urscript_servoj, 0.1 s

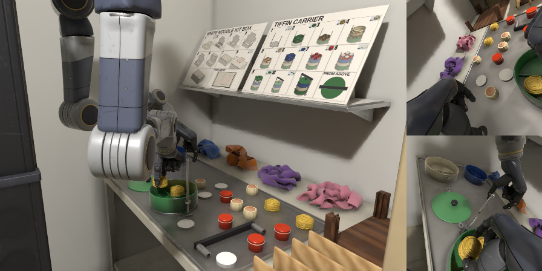R joints -21 -4 -32 87 3 -46 9, 276 121 887, -13 13 -98, 71 71 0, 24, tips 15 20 124, 15 73 125, 6 45 63, -10 42 56, -22 42 51. L joints -7 2 29 86 34 -74 -72, 425 221 902, 0 0 -100, -71 71 0, 32, tips 15 -14 124, 15 -79 125, 6 -43 75, -10 -40 66, -21 -39 59. Torso joints 780. Base. Camera -103 -690 1240, 54 81 -23, 83 -55 0
servoj([-0.3590, -0.0754, -0.5514, 1.5234, 0.0467, -0.7963, 0.1510]) # right
rq_move(190) # right
set_thumb([0.015, 0.020, 0.124]) # right
set_index([0.015, 0.073, 0.125]) # right
set_middle([0.006, 0.045, 0.063]) # right
set_ring([-0.010, 0.042, 0.056]) # right
set_little([-0.022, 0.042, 0.051]) # right
servoj([-0.1230, 0.0424, 0.5016, 1.4967, 0.5953, -1.2970, -1.2588]) # left
rq_move(170) # left
set_thumb([0.015, -0.014, 0.124]) # left
set_index([0.015, -0.079, 0.125]) # left
set_middle([0.006, -0.043, 0.075]) # left
set_ring([-0.010, -0.040, 0.066]) # left
set_little([-0.021, -0.039, 0.059]) # left
set_torso([0.780])
set_base([0.000, 0.000, 0.0000])

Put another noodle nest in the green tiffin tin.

servoj([-0.3588, -0.0705, -0.5497, 1.4563, 0.0545, -0.7343, 0.1438]) # right
rq_move(231) # right
set_thumb([0.016, 0.035, 0.121]) # right
set_index([0.016, 0.060, 0.122]) # right
set_ring([-0.011, 0.041, 0.057]) # right
set_little([-0.021, 0.041, 0.052]) # right
rq_move(169) # left
set_middle([0.006, -0.043, 0.074]) # left
set_little([-0.022, -0.039, 0.059]) # left
